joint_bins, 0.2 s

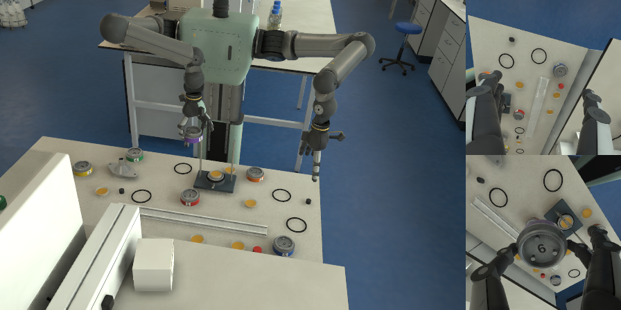R joints 110 15 -106 132 -69 6 63, 335 -35 298, 0 0 -100, -79 61 0, 75, tips 0 -50 145, 23 78 145, 0 43 146, -23 78 145. L joints 128 64 -133 104 -79 14 -45, 483 432 333, 0 -1 -100, 98 18 0, 126, tips 0 76 145, 23 -74 147, 0 -74 147, -23 -74 147. Torso joints 882. Base. Camera 1661 288 1162, -81 -9 -58, -16 98 7

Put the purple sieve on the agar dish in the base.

127 100 140 121 126 133 146 122 128 128 128 128 128 128 128 128 128 128 128 128 128 128 128 128 128 128 128 255 128 128 128 128 128 128 128 128 128 128 128 128 128 128 128 128
